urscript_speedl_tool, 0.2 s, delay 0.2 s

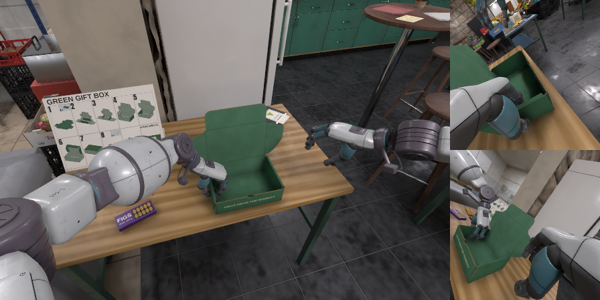R 302 530 552, -31 91 29, -67 -42 61, 56, tips 21 19 153, 30 96 155, 6 96 154. L -57 695 519, -10 99 -2, -95 -10 -31, 4, tips 20 -46 151, 31 -69 153, 6 -72 152. Base. Camera 1505, -1 68 73, 100 1 0

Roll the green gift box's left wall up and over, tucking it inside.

speedl(in_tool([0.000, 0.000, 0.000, 0.00, 0.00, 0.00]), a=5) # right
rq_move(133) # right
set_thumb([0.000, 0.000, 0.000]) # right
set_index([0.000, 0.000, 0.000]) # right
set_middle([0.000, 0.000, 0.000]) # right
speedl(in_tool([0.000, 0.002, -0.025, 0.00, 0.00, 0.00]), a=5) # left
rq_move(254) # left
set_thumb([-0.020, 0.101, 0.035]) # left
set_index([0.005, -0.060, 0.020]) # left
set_middle([0.000, -0.020, 0.005]) # left
set_base([0.000, 0.000, 0.00])
